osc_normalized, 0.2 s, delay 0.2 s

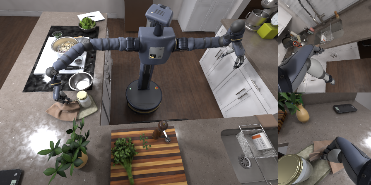R 501 -674 92, 16 55 -82, 86 -48 -15, 0, tips 16 39 126, 16 56 127, 6 45 63, -10 43 56, -22 42 51. L 379 439 345, 0 0 -100, -91 -42 0, 96, tips 15 12 123, 21 -106 124, 4 -106 125, -13 -107 122, -28 -104 102. Camera 984 -280 965, -52 11 -85, 9 99 7

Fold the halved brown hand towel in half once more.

[0.001, 0.001, 0.000, 0.000, 0.000, 0.000, 1.00, 0.002, -0.010, 0.001, -0.003, 0.008, -0.002, 0.000, 0.000, 0.000, 0.000, 0.000, 0.000, 0.000, 0.000, 0.000, -0.001, 0.000, 0.000, 0.000, 0.000, 0.000, -1.00, 0.000, 0.000, 0.000, 0.000, 0.000, 0.000, 0.000, 0.000, 0.000, 0.000, 0.000, 0.000, 0.000, 0.000, 0.000]
